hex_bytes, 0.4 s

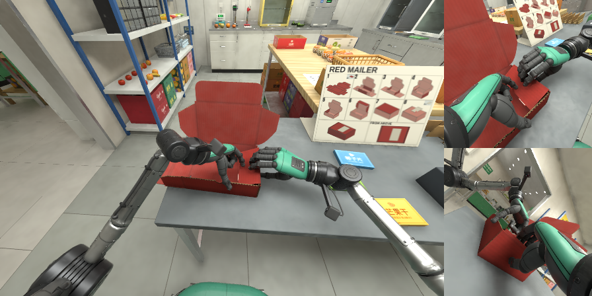R 107 383 286, -67 65 35, -67 -74 10, 37, tips 15 20 124, 21 72 125, 4 73 125, -12 74 121, -28 76 110. L 38 374 269, 42 88 -21, -50 3 -87, 54, tips 15 1 125, 16 -92 126, 6 -44 74, -10 -40 66, -21 -39 60. Base. Head 4 32. Camera 441, -1 70 71, 100 1 0

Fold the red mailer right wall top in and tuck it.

76478F5E877B8518745FB7F37AC8028008A480780385B8018008598007FF84E801800800800800800800AA17FF7EA7FB7FC8258018007FF7BF8018017C78137FF7C8800800800800800
